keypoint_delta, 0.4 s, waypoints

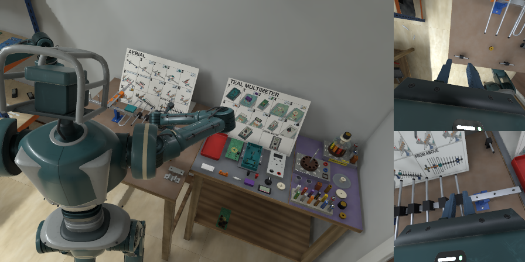R -34 962 996, 23 70 67, 94 0 -33, 17. L -521 775 968, 0 100 0, 91 0 -40, 36. Base. Camera 1056, 8 71 70, 99 -11 0

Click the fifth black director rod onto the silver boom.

R500505501508502495492502501 L500500500 B500500500
